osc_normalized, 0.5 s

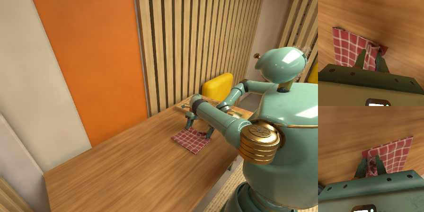R 407 -27 790, 16 37 -91, -13 93 35, 26. L 559 -7 789, 0 39 -92, 6 -92 -39, 30. Base. Camera 32 697 1477, 67 -55 -50, -66 -74 -6

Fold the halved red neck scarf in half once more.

[0.001, -0.030, 0.013, -0.042, -0.010, -0.014, 0.53, -0.003, -0.035, 0.011, -0.057, -0.010, -0.001, 0.45, 0.000, 0.000, 0.000]
